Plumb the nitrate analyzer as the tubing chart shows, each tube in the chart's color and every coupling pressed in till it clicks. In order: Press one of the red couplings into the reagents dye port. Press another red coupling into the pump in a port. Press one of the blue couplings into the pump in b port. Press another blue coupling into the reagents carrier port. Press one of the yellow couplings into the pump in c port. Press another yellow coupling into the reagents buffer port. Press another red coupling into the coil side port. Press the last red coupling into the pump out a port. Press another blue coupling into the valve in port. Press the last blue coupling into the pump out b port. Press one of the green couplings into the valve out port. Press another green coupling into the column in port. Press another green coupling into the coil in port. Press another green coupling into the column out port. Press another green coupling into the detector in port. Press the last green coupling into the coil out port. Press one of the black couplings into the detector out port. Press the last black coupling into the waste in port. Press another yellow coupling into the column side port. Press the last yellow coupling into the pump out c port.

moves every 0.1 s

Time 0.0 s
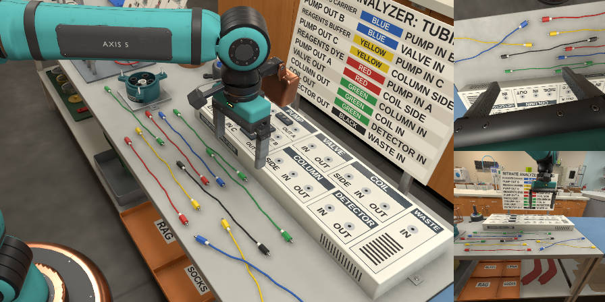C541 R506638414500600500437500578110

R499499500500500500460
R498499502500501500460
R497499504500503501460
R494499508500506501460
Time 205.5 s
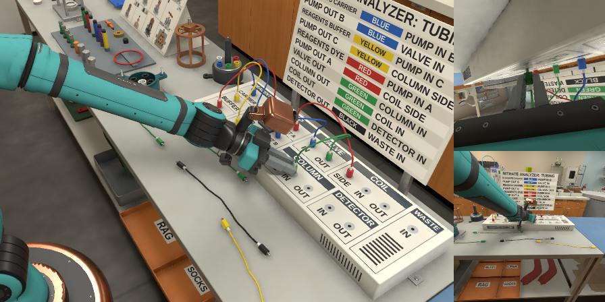C541 R539673438589544487514501599013

R499505499
R499506499
R499507499
R499507499
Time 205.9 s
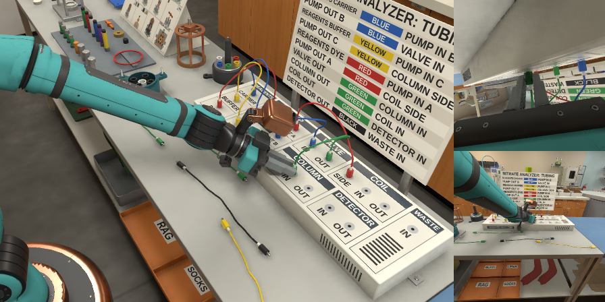C541 R539674438589543487514500599013

R499506499
R499506499
hold
hold
R499505499
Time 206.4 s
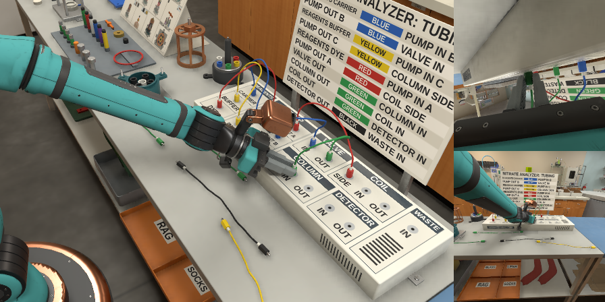C541 R539674438590542487514500599013

R499503499
R499502499
R499500499
hold
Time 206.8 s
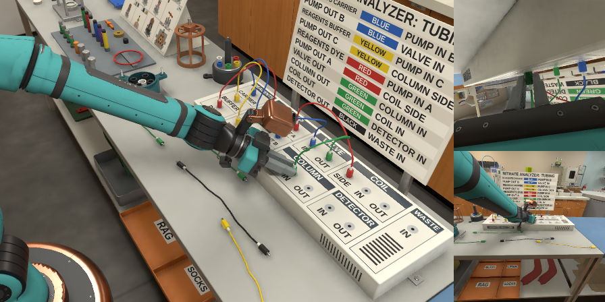C541 R539674438589543487514500599013

R499499499
hold
hold
R499499499500501500515
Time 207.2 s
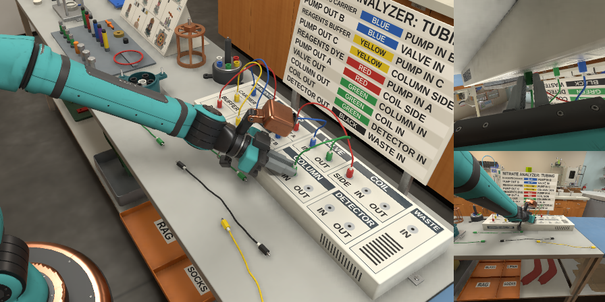C541 R539674438589544487514500599013

R499499499500501500506
hold
hold
R498499500
hold
hold
R499498500
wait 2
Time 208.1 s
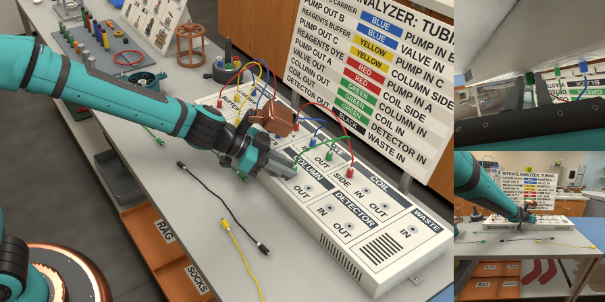C541 R539674438589544487515500599019

R494496501
R488493502500500500505
R479488503
R472485503500499501500
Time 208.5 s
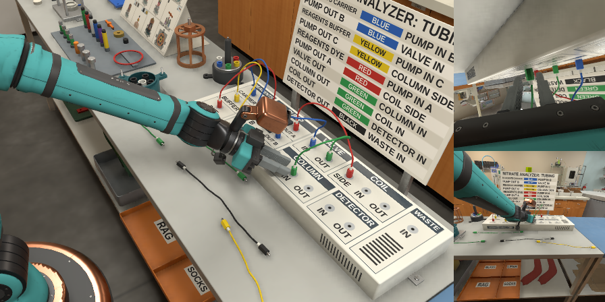C541 R535672439589544487515500599024

R467484503501498505500
R464484503501497509500
R467487503501497512500
R472491502501496513500
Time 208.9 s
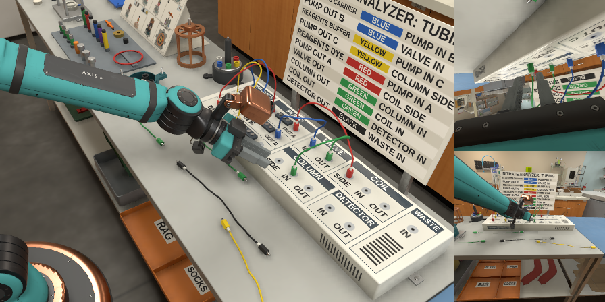C541 R522667439584554490511501599024

R477493501501496514500
R477493501502495515500
R475493502502494517500
R471495503501493519500
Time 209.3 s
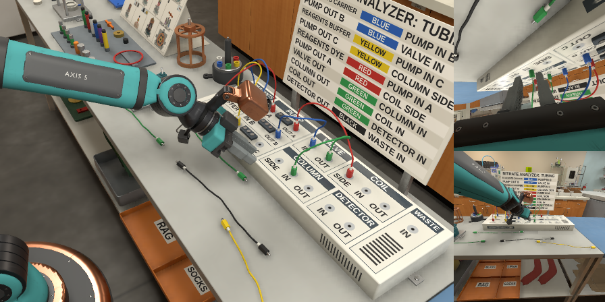C541 R514665440572569496505501600024

R467496504500492519500
R466498504499490519500
R467498504498488517500
R470498503498486516500
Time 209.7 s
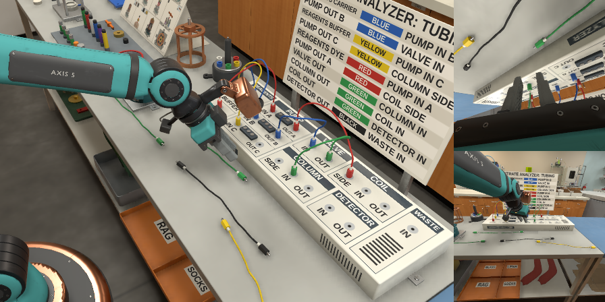C541 R503664441555583503492502600024

R472499503497484515500
R475499502497483513500
R478498501497483512500
R480498501496482511500
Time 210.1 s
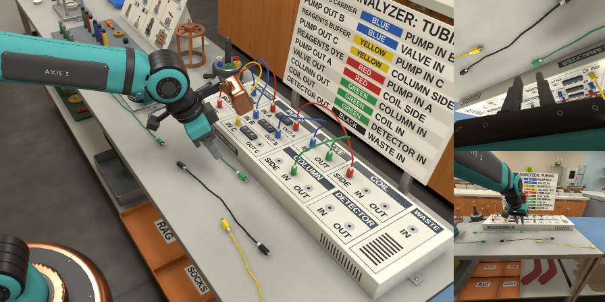C541 R494663442540591510470503595024

R481499501496482511500
R482499502496482510500
R482499502496482509500
R483498503495481508500
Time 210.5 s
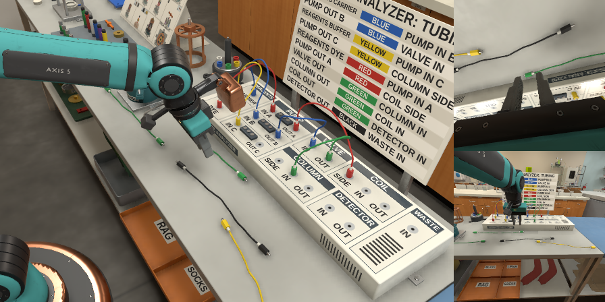C541 R488663443526596512449503586024

R483497503495481508500
R484497504495481508500
R484498506495481508500
R485499507495481507500
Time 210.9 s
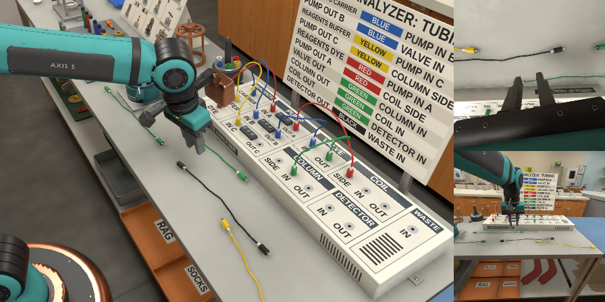C541 R482663445514598511429502570024

R485499508495481507500
R488499506496485505500
hold
R497499501
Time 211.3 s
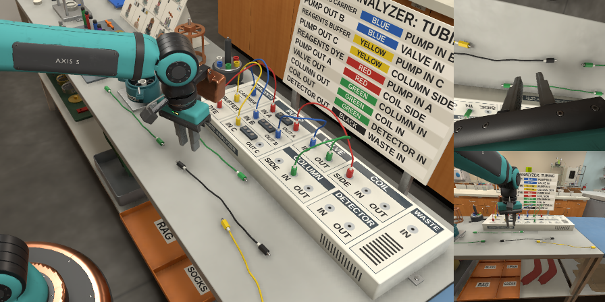C541 R479663447507599508418501558024

R498499500500500501500
hold
hold
hold
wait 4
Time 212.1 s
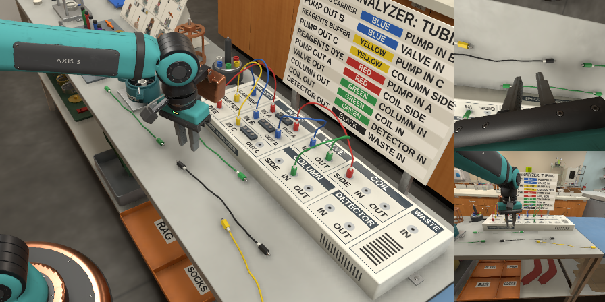C541 R479663447506600508418501558024

R495500504498493501500
R490500509495486503500
R488500513494481504500
R489500513493481504500
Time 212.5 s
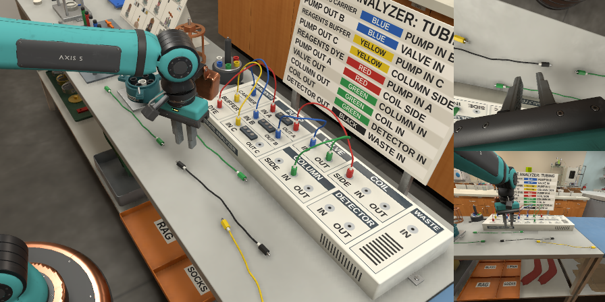C541 R476663449503600504411501546024

R489501512494481503500
R489502511494480502500
R489502511494480501500
R490502511493480501500
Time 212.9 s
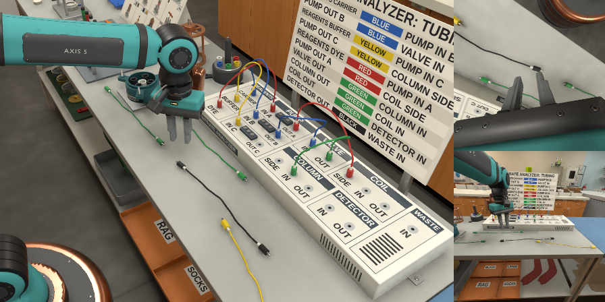C541 R473664454500600496402501522024

R490502511494480500500
R491503512494480500500
R491503512494480499500
R491504512493481499500
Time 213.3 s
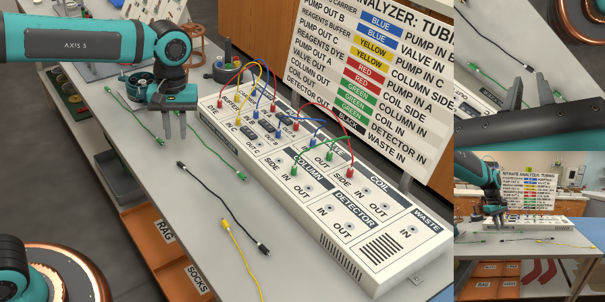C541 R470665458502599488400502496024

R490504512493481499500
R489505512493481499500
R490505513493480498500
R491506514493480498500
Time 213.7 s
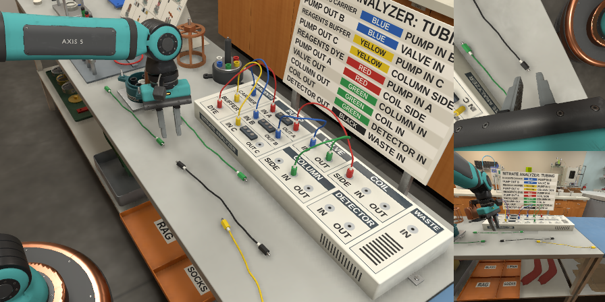C541 R467667463508598480404502472024

R490507517493481498500
R488508519492481497500
R486509521491482496500
R484511523491482496500
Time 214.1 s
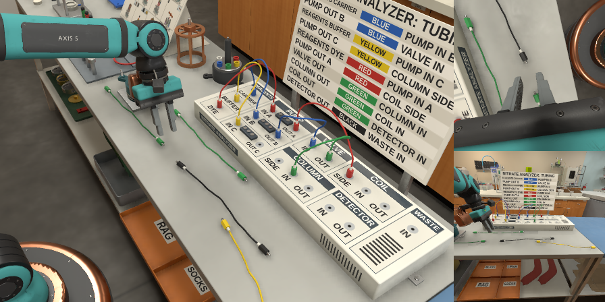C541 R463670470518595473414501449024

R483517526491483495500
R483523528491485493500
R484524526492487493500
R487522521493489493500
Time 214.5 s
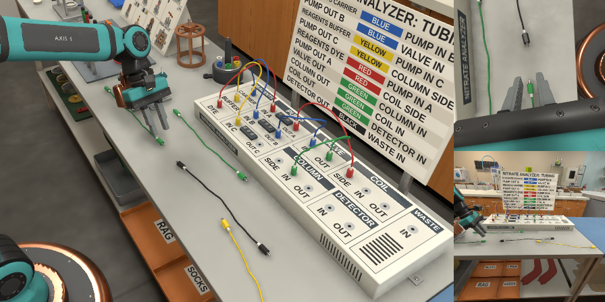C541 R457678480531589466426500433024

R491516515495492495500
R494511510497495497500
R497505505
R498502502500499499500
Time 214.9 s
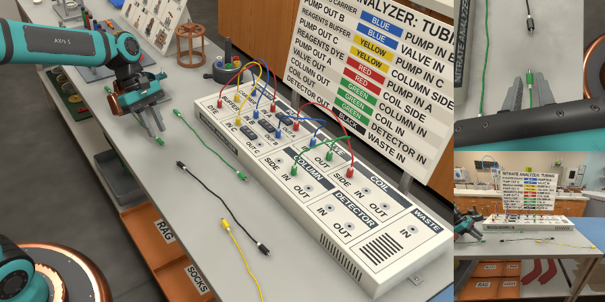C541 R454683484538585464431500428024

hold
R499499499
hold
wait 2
R500499499
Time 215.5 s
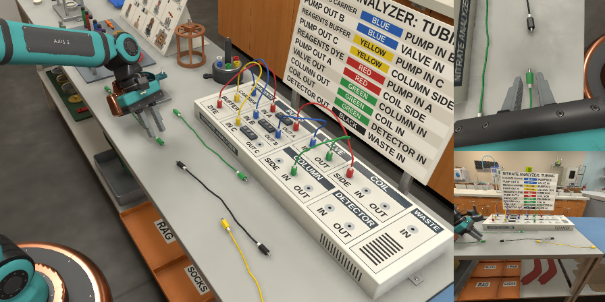C541 R454683484538585464431500427024

R501499499
hold
hold
hold
R499500499
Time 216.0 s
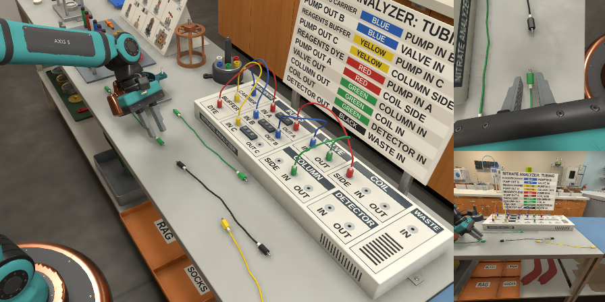C541 R455683484538585464431501427024

R499502499
R500504499500501500500
R500506500
R501509500500502500500
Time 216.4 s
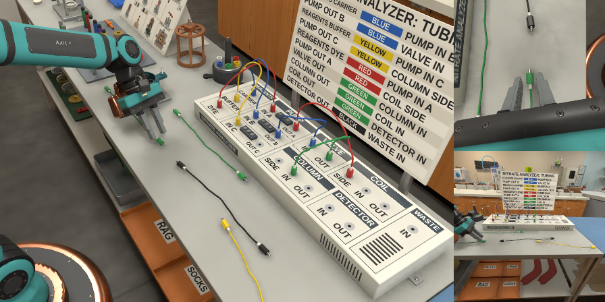C541 R455685484538585464431500428024

R500511500
R500511500
R499509500500501500500
R499506500
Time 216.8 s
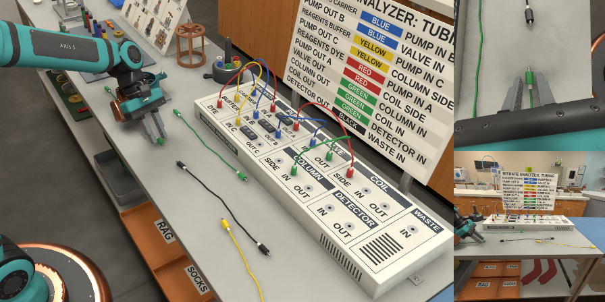C541 R455689485537585463429500429024

R499504500500501500500
hold
hold
hold
R500500499500500500475
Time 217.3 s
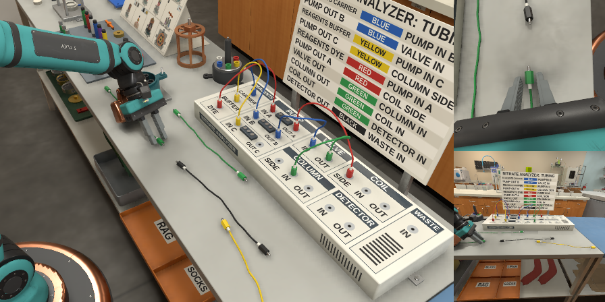C541 R455690485537585463429500430024

hold
hold
hold
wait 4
R500495497502500501500
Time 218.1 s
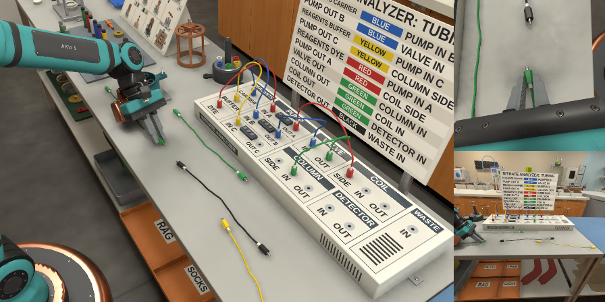C541 R455690485537585463429500430013

R501489495503501503500
R502480492504501504500
R503474489505501505500
R506470481508502507500
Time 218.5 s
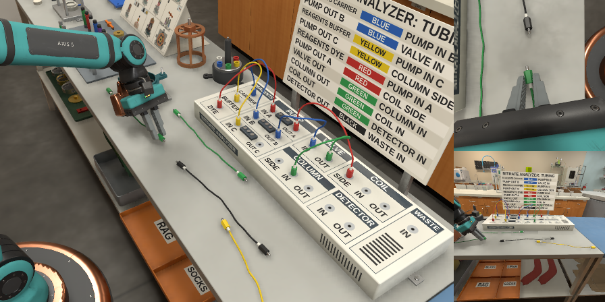C541 R456683482532589467428500430013

R509470472510504509500
R512475462511506509500
R515481456510507509500
R516487451509507508500
